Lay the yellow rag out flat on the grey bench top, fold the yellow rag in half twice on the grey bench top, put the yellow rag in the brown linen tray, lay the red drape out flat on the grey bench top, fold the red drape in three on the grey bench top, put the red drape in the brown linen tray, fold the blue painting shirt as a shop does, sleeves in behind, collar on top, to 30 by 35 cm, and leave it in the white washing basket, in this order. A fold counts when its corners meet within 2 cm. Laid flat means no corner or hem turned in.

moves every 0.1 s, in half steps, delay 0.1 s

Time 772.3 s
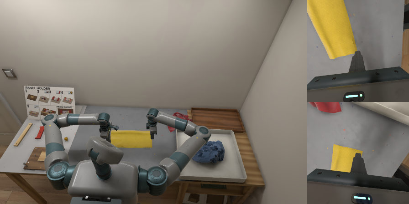C544 R503811473499600500515500401000e579752435 L421815464500600500486500401000e337752458

R563468517500454500500 L476480503500522500500
R565474518501454499500 L478484504500522500500
R566480517501454499500 L478488504500524500500
R562488515501456499500 L476490505500522500500
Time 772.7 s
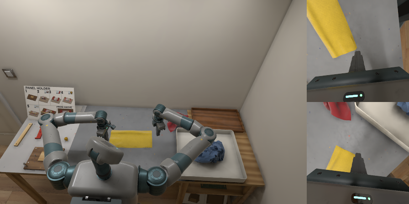C544 R515805477499600500543501410000e586748428 L417810465500600500472500404000e333749456

R550494513500466500500 L479492505500518500500
R534496510499474499500 L485494502500512500500
R519498506 L490496502500508500500
hold
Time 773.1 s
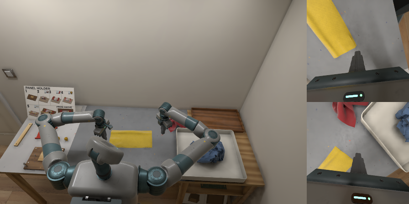C544 R523804479499600500559500420000e589747425 L414809466500600500463500407000e330748454

R503498500501498499500
hold
hold
hold
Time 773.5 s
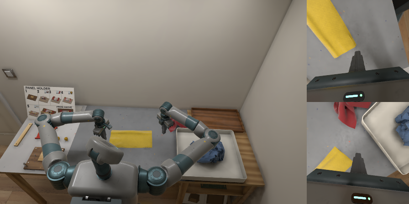C544 R524804479500600500561500421000e589747425 L413809466500600500462500408000e330748454

hold
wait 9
R491502495500496500540 L502500504500494500540
R483504490500490500540 L506502511500486500540
R466510480500482500540 L511506524500474500540
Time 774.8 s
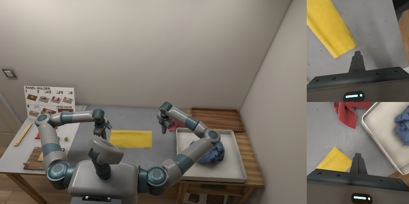C544 R524804479500600500561500421030e589748426 L414809467500600500463500407015e330748454

R456512474500474500516 L516508533500464500526
R450514471500472500500 L519510539500458500500
R448514471500470500500 L522510539500456500500
R448514474500470500500 L522512539500456500500
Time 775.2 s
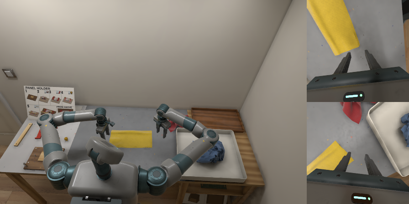C544 R517807475500600500572500430057e586749428 L416811472500600500482500402056e334749456

R449514476500470500500 L522512539500456500500
R449516478500472500500 L523510537501454499500
R448516480500474500500 L524510536503454500500
R448516483500476500500 L527508536503454500500
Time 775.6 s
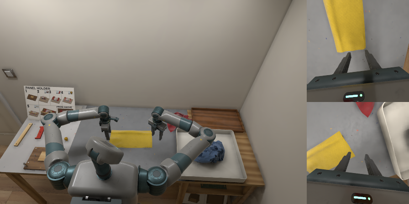C544 R509809472500600500582500443057e582751432 L420813479500600499507499400056e339751459

R450514484500476500500 L529508534501456501500
R451512485500476500500 L527508533500456500500
R450510487501478501500 L527508530501456499500
R450510490501480501500 L527508530501456499500
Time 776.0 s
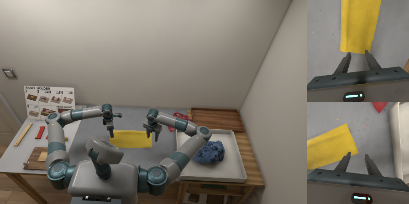C544 R501812470500600500588500453057e578753436 L424814484499600499529500404056e343752461

R450510492500480500500 L527506530503456500500
R453510492499480501500 L528506531501454501500
R456508492499482501500 L530506530501454501500
R456506492500482500500 L534506528500456500500
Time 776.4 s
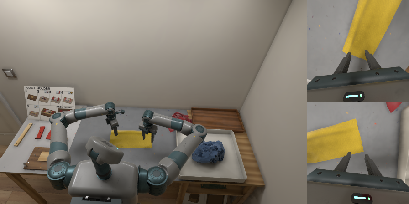C544 R493814469500600500594500465057e572755441 L429816490499600500555500416056e350753463

R456506495500482500500 L537504528501456499500
R456504495500484500500 L537504528501456499500
R456504495500484500500 L537504528503456500500
R456504495501484501500 L538504526501456501500
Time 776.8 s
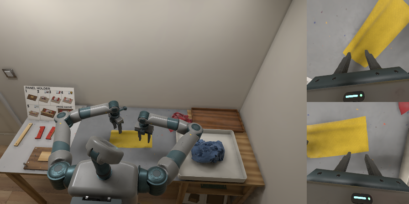C544 R486815468500600500597500474057e566756445 L435817495500600499574500433056e357755465

R455506497501484501500 L539504525501456501500
R452510497500484500500 L541506524501454499500
R450512498500484500500 L542510522501454499500
R448514498500484500500 L543510521501454499500
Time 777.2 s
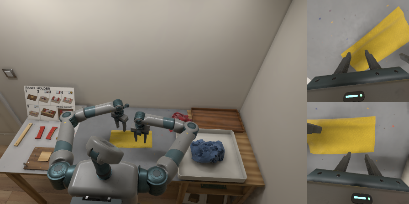C544 R478816468500600500599500483057e559757449 L442818499499600500589500454056e364756467

R446516497500484500500 L545512516500456500500
R442522496501484501500 L549514515501456501500
R439530496501484501500 L550524513501456501500
R439552502501484501500 L551546509503458500500
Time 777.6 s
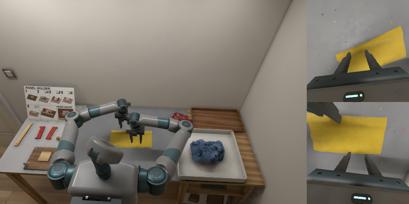C544 R470820468500600500600500492057e551760453 L449821502499600499597500478056e373757468

R442570504500486500500 L550566505501462499500
R454568506500490500500 L540568501501472499500
R465552506 L530554500501482499500
R480528504501496501500 L515530498501490499500
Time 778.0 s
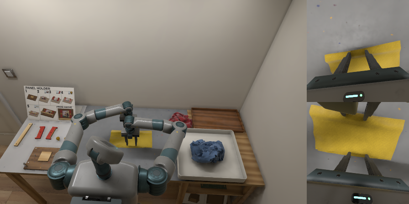C544 R462829468500600499600500499057e545765454 L456829503500600499600500496056e379762468

hold
R496502499
L500500497
hold
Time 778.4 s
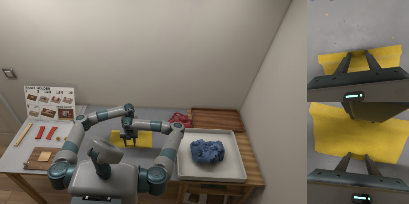C544 R459832469499600500600501501057e543767454 L458833503500600500600500501056e381764468

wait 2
R500500497 L500500497
R501504499 L500504497
R501508499 L500508497
R500510500 L500510497
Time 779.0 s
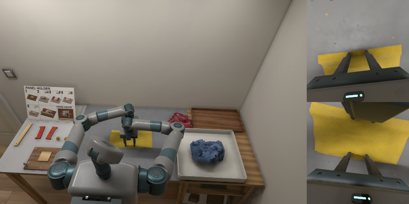C544 R459833469499600500600501501057e543767454 L458833503500600500600500501056e381765468

R499510499
R499512499
hold
hold
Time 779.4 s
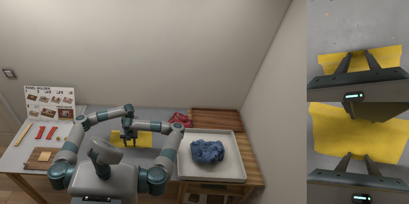C544 R459833469500600500600500501056e542767454 L458834503500600500600500501056e381765468

hold
R499508499500500500500
hold
R499506499 L500508497
R499506499500500500500
hold
L500506497500500500500
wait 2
R501506499500500500490 L500508497500500500490
R501506499500500500490 L499508499500500500490
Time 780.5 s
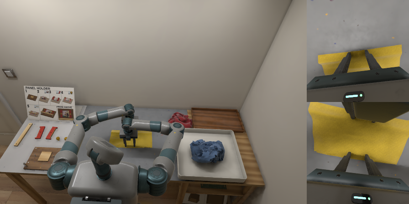C544 R459833469500600500600500501056e542767455 L458834503500600500600500501056e381765468

R501506499500500500490 L499508499500500500490
R501506499500500500490 L499508499500500500490
R500508497499500499490 L499508499500500500490
R500508497499500499490 L499508499500500500490
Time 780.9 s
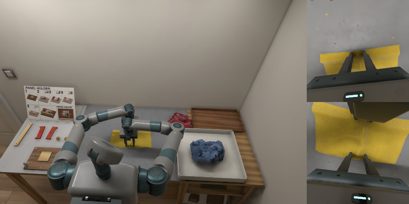C544 R459833469500600500600500501037e542767455 L458834503500600500600500500037e381765468

R500508497500500500490 L499508499500500500490
R501506499500500500490 L499508499500500500490
R501506499500500500490 L499508499500500500490
R501508499500500500490 L500508497500500500491
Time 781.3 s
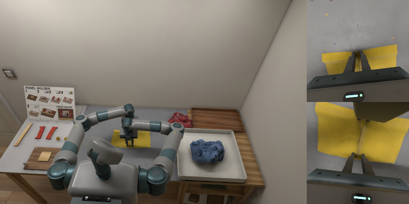C544 R459833469500600500600500501018e542767455 L458834503500600500600500500018e381765468

R501508499500500500491 L499508499500500500491
R501508499500500500491 L500508497500500500494
R499506499499500499495 L500508497500500500494
R499508499499500499495 L500508497500500500495
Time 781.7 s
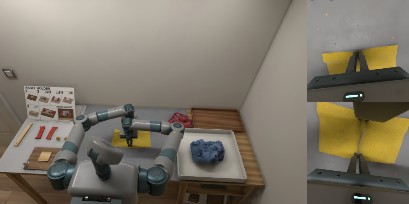C544 R459833469500600500600500501007e542767455 L458833503500600500600500500011e381765468

L499508499500500500495
R501506499 L499508499500500500495
hold
R501508499
hold
hold
R501506499
hold
hold
R501508499
hold
hold
hold
hold
R501506499
hold
R501508499
hold
hold
hold
R501506499
L499510499
R501508499
L499508499
hold
hold
hold
R501506499
hold
R501508499
hold
hold
R501506499
hold
R501508499
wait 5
R501502499 L499504499
R501498499 L500496497
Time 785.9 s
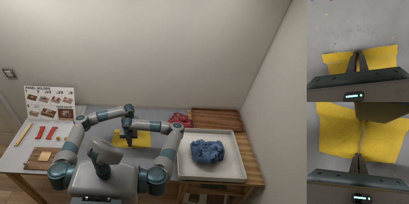C544 R459833469500600500600500501003e542767455 L458833503500600500600500500010e381765468

R500488500 L500484497
R500478500 L500472497
R501468499 L498464496
R500464497 L498460496500498500500
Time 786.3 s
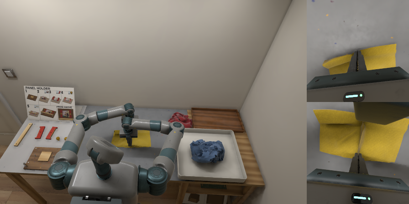C544 R459832469500600499600500501003e542766455 L459831503500600500600500500003e381764468

R501462496 L498460496
R498464496500502500500 L501462499
R498470496 L501468499
R497478497 L500474497
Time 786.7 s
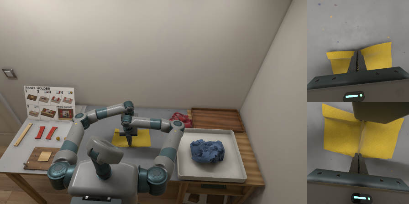C544 R459826469500600500600500500003e542763456 L459825503500600500600500501003e381761469

hold
hold
L499496499
hold
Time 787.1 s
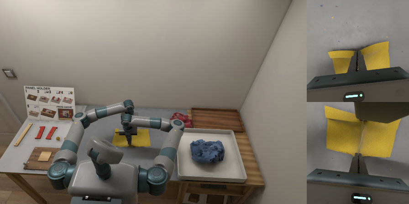C544 R459824469500600500600500500003e542762456 L458823503500600500600500501003e381759469

hold
R500498497
hold
R501500499 L500504500
R500504500 L500510500
R500512500 L499518499
R500518500501498501500 L500522497501502501500
R500516500 L497522497
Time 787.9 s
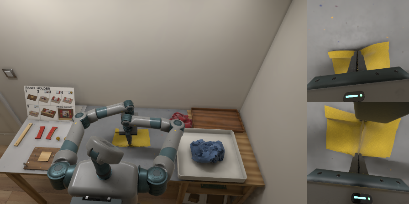C544 R459825469500600500600500500003e542762456 L459824503500600500600500501003e381760469

R500512500 L499516499
R499506499
hold
L500500497
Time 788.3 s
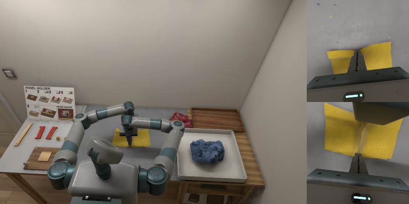C544 R459827469500600500600500501003e542764455 L458827503499600500600501500003e381761468

hold
hold
R500502497500500500540 L500504497500500500540
R498508496500500500540 L500510494500500500540
R500518494500502500539 L498518493500500500536
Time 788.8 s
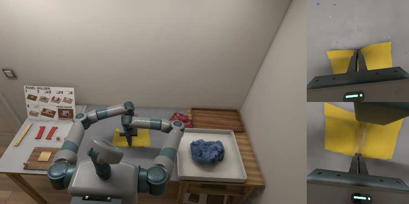C544 R459827469500600500600500501017e542764455 L458828503499600500600501500020e381761468

R500526494 L500524492
R500524497 L498522493
R500518497 L498516493
R499510499 L497508494
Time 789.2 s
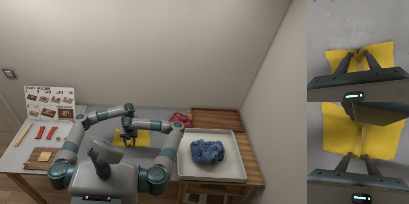C544 R459831469500600500600500500056e542766455 L458832502499600500600501500056e381764468

R500504497
hold
hold
hold
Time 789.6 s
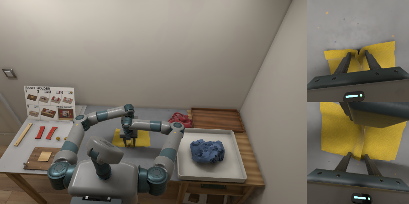C544 R459832469500600500600500500056e542767455 L458832502499600500600501500056e380764468

hold
L499498499
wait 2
R499500499 L499500499
R499504499 L499504499
R499508499 L499508499
R500510497 L499510499
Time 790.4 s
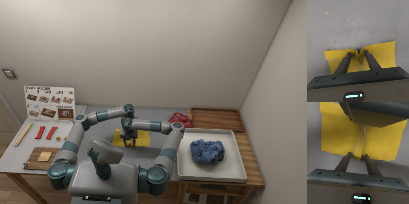C544 R459833469500600500600500500056e542767455 L458833502499600500600501500056e380764468

R500510497 L500510497
R500510497 L500512497
hold
hold
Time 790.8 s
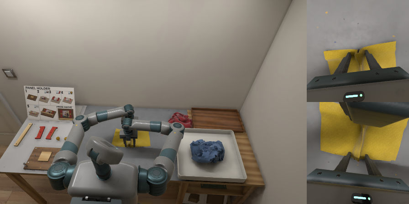C544 R459833469500600501600500500056e542767454 L458834502500600500600500500056e380765468

R499510499499500499490 L500512497500500500490
R499510499499500499490 L500510497500500500490
R501508499499500499490 L499510499500500500490
R501508499500500500490 L497508497500500500490
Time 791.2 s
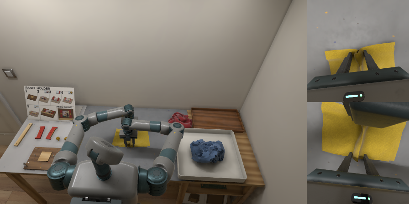C544 R459833469500600500600500500040e542767455 L458834502500600501600500500046e380765468

R501508499500500500490 L497508497500500500490
R501506499500500500490 L499508499500500500490
R501506499499500499490 L499508499500500500490
R501506499499500499490 L500508497500500500490
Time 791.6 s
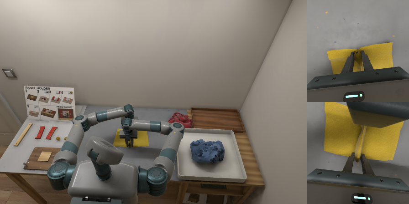C544 R459833469500600501600500500021e542767455 L458833502500600501600500500027e380765468

R501508499499500499490 L500508497500500500490
R501508499500500500491 L500508497500500500491
R501506499500500500494 L500508497500500500491
R501506499500500500495 L500506497500500500494
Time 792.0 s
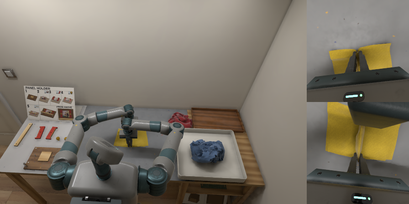C544 R459833469500600500600500501005e542767455 L458833502500600501600500500011e380765468

L500508497500500500494
R503508497
hold
R503508497499500499490
L499508499500500500490
hold
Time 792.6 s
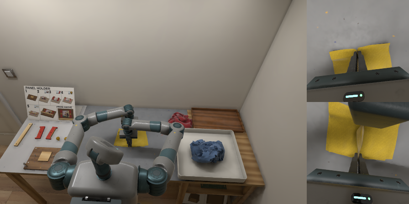C544 R459833469500600500600500501004e542767455 L458833502500600501600500500004e380765468

hold
hold
R501506499
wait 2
R501498499 L499498499
R501488499 L499488499
R503468497 L499470499
R503448497 L499450499
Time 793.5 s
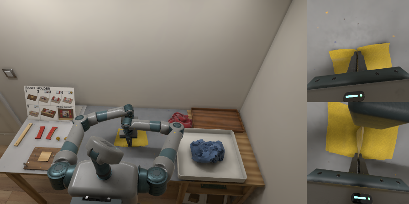C544 R459832469500600500600500501004e542766455 L458832502500600500600500500004e380764468

R501434496 L500436497500500500500
R501432496 L500432497
R500432497 L499432499
R500434497 L499432499
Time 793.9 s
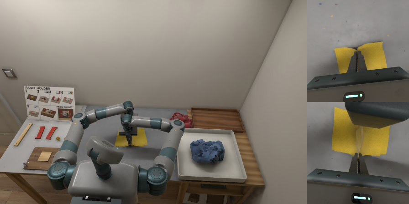C544 R459821469500600500600500501004e542760456 L458822502500600500600500501004e379759469

R500434497 L500430497
R500434494 L503430497
R498436493 L503430497
R497438494 L501434499
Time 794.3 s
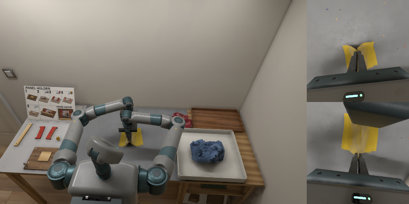C544 R459811469500600500600500501004e542754457 L458811502500600500600500500004e380752470

R497450494 L500446497
R498462496 L499462499
R498478496499502501500 L499478499
hold
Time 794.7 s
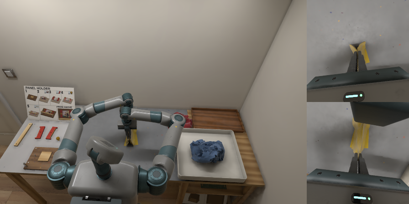C544 R459804468500600500600500501004e542750458 L458804502500600500600500500004e380748470

hold
R500498497500500500500
hold
hold
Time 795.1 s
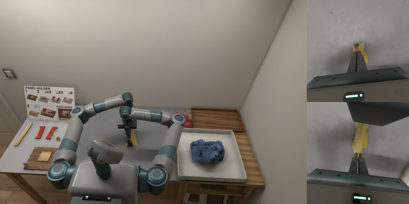C544 R459804468500600500600500500004e542749458 L458804502500600500600500500004e380748470

hold
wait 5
R500492497 L500492497
R499484499e500478503 L501482499
R499472501e500456503 L501468499
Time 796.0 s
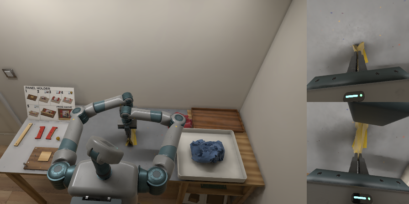C544 R459804468500600500600500500004e542749458 L458804502500600500600500501004e380748470

R500462503 L501456499e506468503
R500452503 L500448497e503448503
R500454503 L498452496
R500462503 L497460497
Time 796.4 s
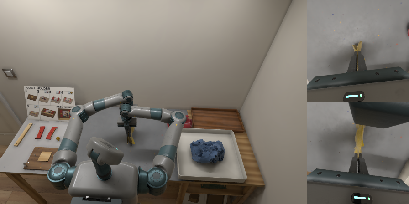C544 R459798469500600500600500500004e542741458 L458797502500600501600500500004e380741470

R499472501 L497472497
L499482499499500499500
hold
hold
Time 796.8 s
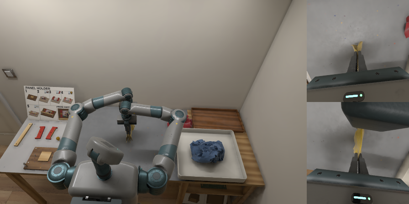C544 R459793470500600500600500500004e542739459 L458792502500600500600500501004e380739470

hold
hold
hold
hold
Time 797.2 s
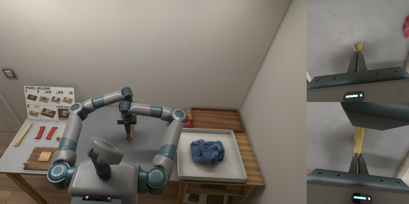C544 R459793469500600500600500500004e542739459 L458792502500600500600500501004e380739470

hold
R500498497501500499514
hold
hold
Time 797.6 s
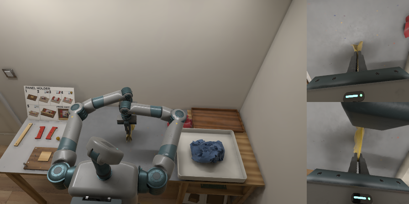C544 R459793469500600500600500500018e541739459 L458792502500600500600500501004e380739470

hold
hold
hold
hold
